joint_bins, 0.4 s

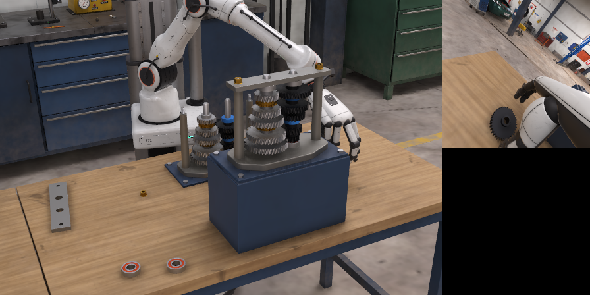R joints -47 31 86 -31 35 26, 580 518 884, -1 -1 -100, 88 47 -1, 114, tips 21 -1 177, 34 134 178, 9 134 178, -14 57 94, -30 55 84. Torso joints 425. Base. Camera 2159 -73 1676, -90 13 -43, 16 99 -2

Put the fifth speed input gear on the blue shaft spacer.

128 138 133 120 112 146 213 128 128 128 128 128 128 128 128 128 128 128 128 128 128 128 128 128 128 128
